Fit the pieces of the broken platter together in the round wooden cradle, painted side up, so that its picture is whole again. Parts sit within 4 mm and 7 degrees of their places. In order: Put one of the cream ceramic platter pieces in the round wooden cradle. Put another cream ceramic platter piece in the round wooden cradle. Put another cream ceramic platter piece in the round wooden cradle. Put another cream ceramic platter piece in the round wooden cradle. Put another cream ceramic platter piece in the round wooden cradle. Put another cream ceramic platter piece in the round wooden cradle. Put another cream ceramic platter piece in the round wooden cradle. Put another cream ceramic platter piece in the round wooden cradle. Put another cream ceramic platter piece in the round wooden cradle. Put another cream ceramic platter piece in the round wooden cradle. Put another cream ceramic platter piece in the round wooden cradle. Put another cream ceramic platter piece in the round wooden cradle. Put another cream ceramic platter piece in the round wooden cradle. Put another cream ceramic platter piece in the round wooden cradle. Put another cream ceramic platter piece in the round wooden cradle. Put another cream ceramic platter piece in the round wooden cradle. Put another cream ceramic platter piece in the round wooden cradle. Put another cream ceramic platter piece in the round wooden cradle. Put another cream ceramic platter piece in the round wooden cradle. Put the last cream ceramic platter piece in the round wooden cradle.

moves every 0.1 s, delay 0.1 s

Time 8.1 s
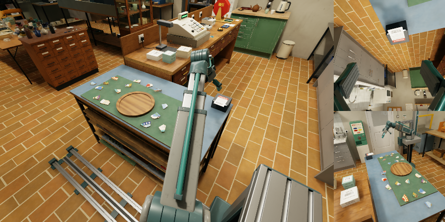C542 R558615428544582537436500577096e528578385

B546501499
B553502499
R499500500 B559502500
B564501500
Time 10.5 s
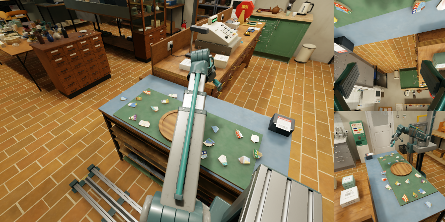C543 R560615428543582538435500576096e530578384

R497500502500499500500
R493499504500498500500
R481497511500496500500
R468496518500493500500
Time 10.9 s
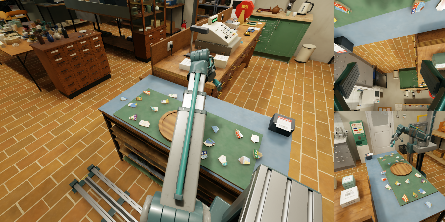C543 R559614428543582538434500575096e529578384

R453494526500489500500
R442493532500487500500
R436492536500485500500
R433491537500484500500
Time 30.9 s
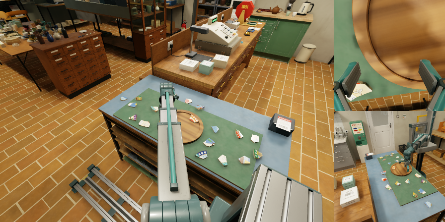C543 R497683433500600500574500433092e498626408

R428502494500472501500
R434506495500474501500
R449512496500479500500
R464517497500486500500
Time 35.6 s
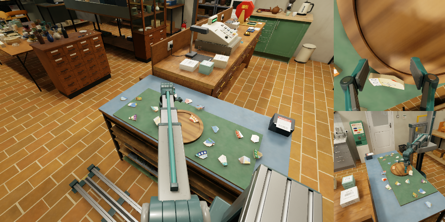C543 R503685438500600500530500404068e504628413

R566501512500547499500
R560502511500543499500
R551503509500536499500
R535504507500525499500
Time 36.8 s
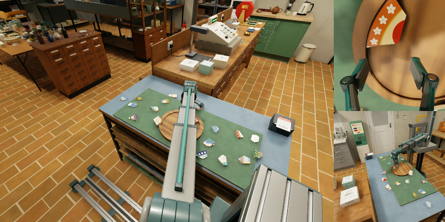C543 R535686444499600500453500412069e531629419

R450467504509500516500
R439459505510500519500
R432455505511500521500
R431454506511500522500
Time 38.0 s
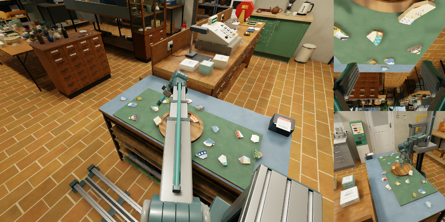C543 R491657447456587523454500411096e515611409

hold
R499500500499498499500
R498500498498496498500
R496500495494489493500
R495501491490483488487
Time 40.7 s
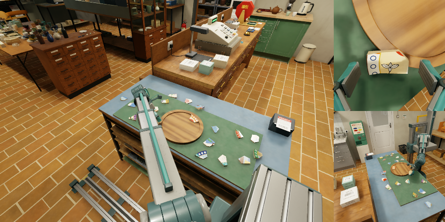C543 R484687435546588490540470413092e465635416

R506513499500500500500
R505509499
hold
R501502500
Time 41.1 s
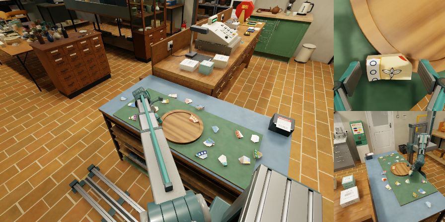C543 R484689434546588491540470414086e465637416

R500501500500500500485
hold
hold
hold
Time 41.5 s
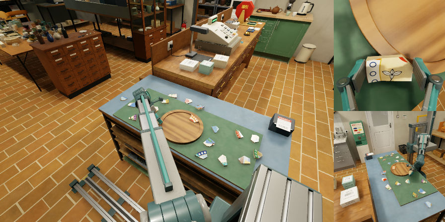C543 R485690434547588491540470414075e465638416

hold
R500500500500500500493
R500500500500500500504
hold
hold
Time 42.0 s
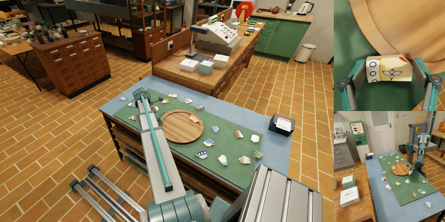C543 R485690434546588491540470414074e465638416

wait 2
R500496500
R500492500
R501486500
R504483500500502501500
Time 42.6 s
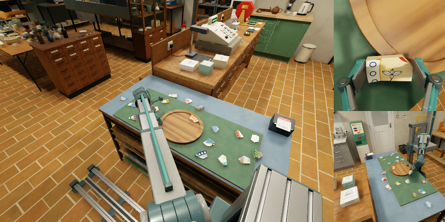C543 R486689435546588491540470413074e467638416

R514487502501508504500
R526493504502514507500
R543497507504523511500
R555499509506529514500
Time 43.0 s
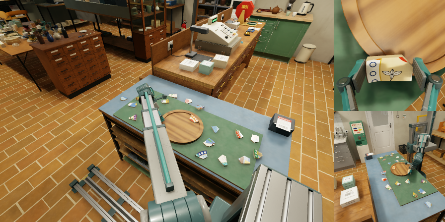C543 R492685435541591488532473409074e472633418

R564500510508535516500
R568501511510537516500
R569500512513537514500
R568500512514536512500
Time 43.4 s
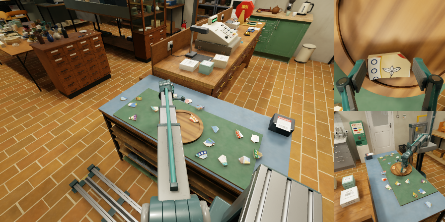C543 R510686438520597484502483401075e499630422

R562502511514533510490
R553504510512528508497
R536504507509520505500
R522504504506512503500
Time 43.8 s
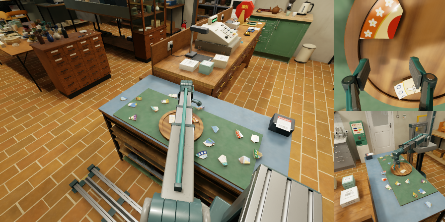C543 R531685443502600496462497407065e525628421

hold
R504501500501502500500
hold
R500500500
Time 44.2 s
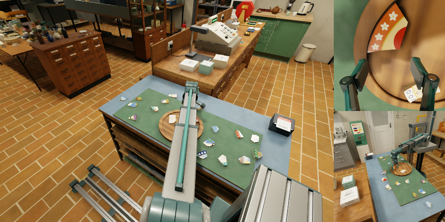C543 R535686443500600500455500410069e531628419

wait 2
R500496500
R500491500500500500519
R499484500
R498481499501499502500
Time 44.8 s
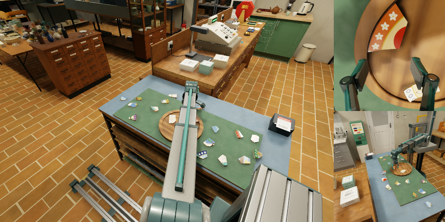C543 R537686443500600500455500411069e532629419

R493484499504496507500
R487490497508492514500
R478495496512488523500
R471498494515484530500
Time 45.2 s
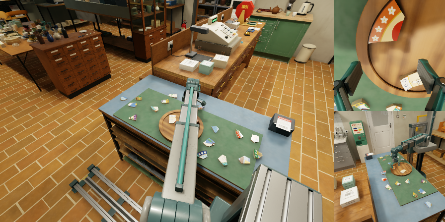C543 R535681443493600503458500409088e534624416

R466499492515482536500
R464498492515480538500
R465498492512481539500
R469499492510482536500
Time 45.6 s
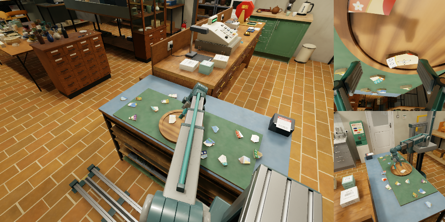C543 R523679441455588514477503403088e542628409

R476505494507486530500
R483510495504490521500
R490511497502494513500
R495509499
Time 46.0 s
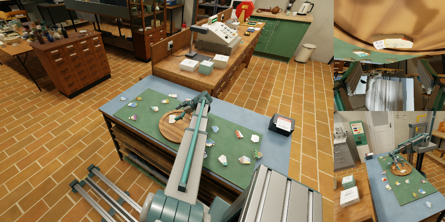C543 R514680438425565510493507401088e549640409

R499505500
R500503500
hold
hold
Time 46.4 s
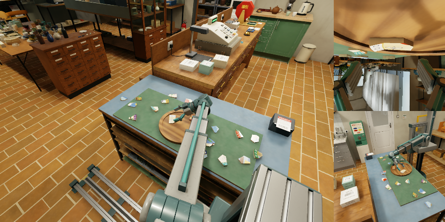C543 R512682438421561509495508400088e550644410

hold
R499504500496498500500
R497508500493496500500
R496511501490495500500
R495511501490495500500
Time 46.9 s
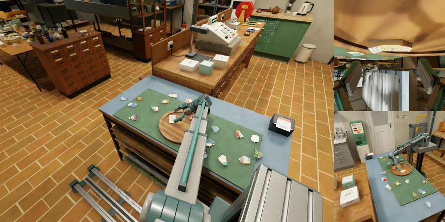C543 R512683438421561505497504400088e549645412

R496511501
R498511500496498500500
R500510500
R500508500
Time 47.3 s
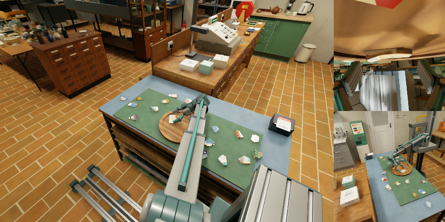C543 R512689438421561497500495400088e550650416

R500505500
hold
hold
R500500500500500500480
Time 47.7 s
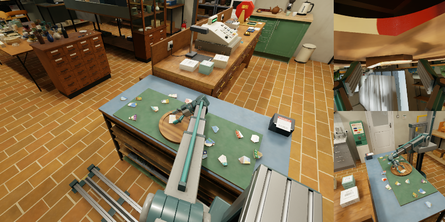C543 R512691438421561496501495400088e550652417

hold
hold
hold
hold
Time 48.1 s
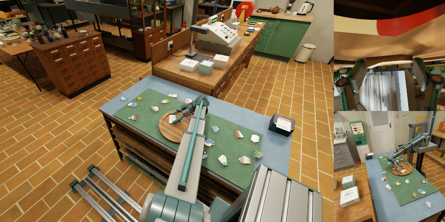C543 R512690438421561496501495400071e550652417

hold
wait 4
R500497500500500499514
R500492500
R500486500
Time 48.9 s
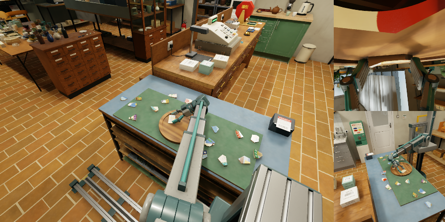C543 R511689438421562496502495400069e549650417

R499483499500500497500
R499486499501500491500
R497492499501501483500
R496499499501502472500
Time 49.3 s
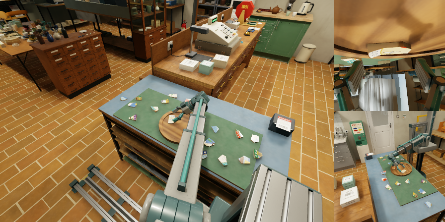C543 R511684438425566496501495400082e547644417

R495502500501502463500
R495502499501503457500
R495501499501503455500
R496500499501503459500
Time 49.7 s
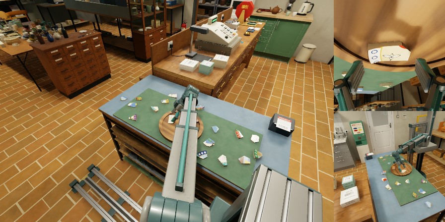C543 R509684438459591498497497400082e531633414

R497500500501502465500
R498501500501501475500
R499501500501501484500
hold
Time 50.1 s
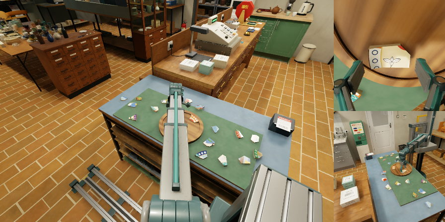C543 R510686438496600500493500400082e512629413

hold
hold
hold
R500505500
R500509500499500500500
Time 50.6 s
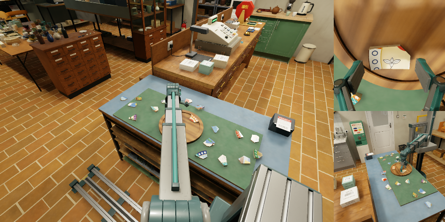C543 R508685437500600501493501400083e507628412

R500513500
R500514500
R500513500
R500510500
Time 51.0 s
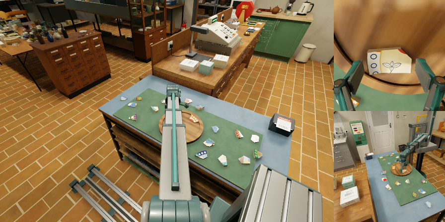C543 R509690437500600500492500400082e509632413

hold
hold
hold
R500500500500501500486
hold
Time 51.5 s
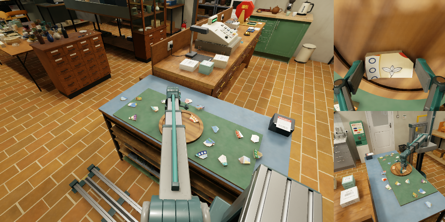C543 R508691437500600500493500400083e507633413

hold
hold
hold
hold
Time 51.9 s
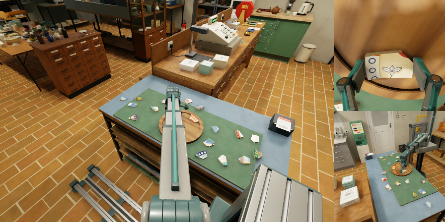C543 R508691437500600500492500400075e507633413

R500500500500500500493
hold
R500500500500500500504
hold
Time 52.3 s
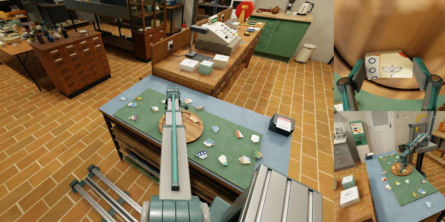C543 R508691437500600500492500400074e507633413

hold
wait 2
R500496500
R500492500
R501485500
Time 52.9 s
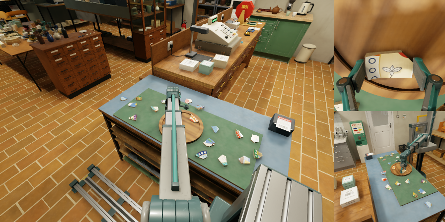C543 R509692437500600499492500400074e509634413

R504481501500501500500
R514484504500506500500
R525491507500511500500
R540496510500518500500
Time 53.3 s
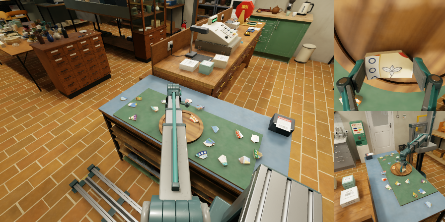C543 R511687438500600500490500401074e510629413

R550499513500523500500
R553501513500524499500
R549503512500522499500
R535504509500516499500
